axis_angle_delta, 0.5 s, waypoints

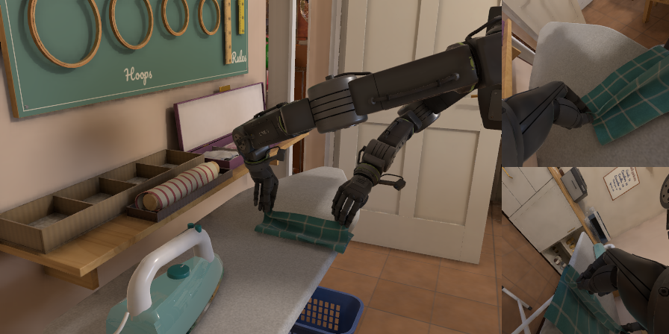R 362 150 927, 27 32 -91, -5 95 32, 0, tips 11 36 105, 18 40 105, 4 41 105, -11 38 102, -23 40 92. L 562 165 929, -14 31 -94, -6 94 32, 0, tips 12 -35 105, 14 -46 106, 2 -38 105, -10 -39 102, -24 -40 92. Base. Camera 89 1080 1366, 47 -83 -30, -87 -50 0

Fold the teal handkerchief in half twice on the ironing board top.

right position: 0.2 -2.3 -1.5; rotation: 0.97 0.01 0.24 1.6; thumb: 0.4 2.4 -1.1; index: -0.2 -1.1 -0.5; middle: 0.0 -0.7 -0.4; ring: 0.0 0.0 0.0; little: 0.0 0.0 0.0
left position: 0.1 -2.0 -1.3; rotation: 0.94 0.11 -0.33 1.8; thumb: 0.3 -2.4 -1.1; index: 0.2 1.5 -0.6; middle: 0.2 0.6 -0.3; little: 0.0 -0.1 0.0
